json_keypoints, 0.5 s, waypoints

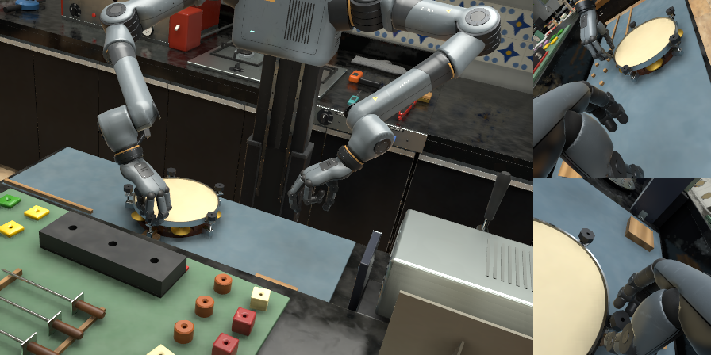R 589 -125 77, -1 -2 -100, 30 96 -2, 31, tips 17 23 124, 26 70 125, 6 70 124, -13 40 66. L 455 223 141, 0 0 -100, -45 89 1, 55, tips 16 -11 123, 27 -83 125, 6 -83 125, -13 -40 66. Base. Camera 1590 373 815, -85 -20 -48, -30 94 14
{"right": {"points": [590.0, -123.4, 196.9, 581.8, -149.6, 77.3, 596.8, -101.0, 76.5], "thumb": [16.7, 22.8, 123.9], "index": [25.6, 70.3, 124.7], "middle": [5.6, 70.1, 124.3], "ring": [-13.1, 40.3, 66.5]}, "left": {"points": [455.8, 222.9, 261.2, 438.4, 257.1, 141.4, 472.2, 189.6, 141.0], "thumb": [16.5, -10.8, 123.2], "index": [26.8, -82.6, 124.8], "middle": [5.6, -82.9, 124.7], "ring": [-13.1, -40.4, 66.3]}, "base": [0.0, 0.0, 0.000]}

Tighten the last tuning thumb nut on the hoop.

{"right": {"points": [592.7, -124.5, 200.0, 601.7, -143.2, 80.0, 581.2, -107.9, 80.0], "thumb": [16.7, 28.9, 123.9], "index": [25.6, 65.3, 124.7], "middle": [5.6, 65.2, 124.3], "ring": [-13.3, 40.3, 66.1]}, "left": {"points": [455.7, 221.8, 261.4, 438.7, 256.1, 141.7, 472.1, 188.7, 141.2], "thumb": [16.6, -10.5, 123.2], "index": [26.7, -82.8, 124.8], "middle": [5.6, -82.9, 124.6], "ring": [-13.3, -40.7, 66.1]}, "base": [0.0, -0.1, 0.000]}
